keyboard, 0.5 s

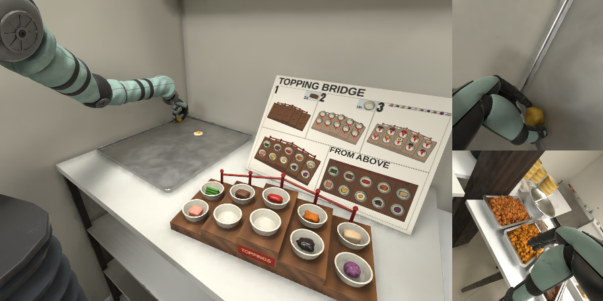R -111 110 -165, 0 100 0, 96 0 -29, 81, tips 13 -10 103, 18 89 104, 3 89 105. L -209 374 982, -24 95 19, -62 0 -78, 21, tips 13 -16 105, 13 -63 106, 6 -36 63. Base. Camera 394, 0 48 88, 100 -1 0

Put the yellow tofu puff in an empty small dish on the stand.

L> x21 thumb 0 -8 0 index 0 11 0
